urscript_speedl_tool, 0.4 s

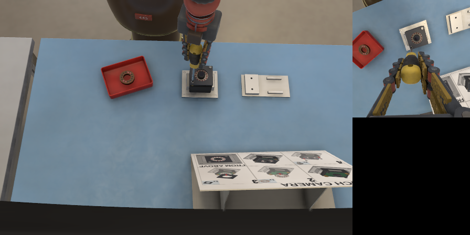R 62 800 479, 0 100 0, 96 0 -29, 30. Base. Camera 1029, 1 94 35, 100 -1 0

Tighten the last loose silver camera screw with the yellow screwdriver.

speedl(in_tool([0.017, 0.013, -0.044, 0.00, 0.00, -0.88]), a=5)
rq_move(255)
set_base([0.000, 0.000, 0.000])
